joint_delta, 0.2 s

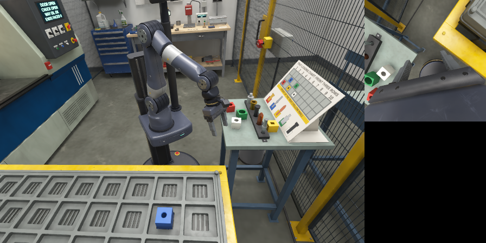R joints -23 12 100 -1 50 3, 444 162 146, 30 11 -95, 36 -93 1, 78. Torso joints 472. Base. Camera 945 -230 678, -73 31 -61, 44 89 -8

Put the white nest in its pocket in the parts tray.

R427500506503498502500 B500500500
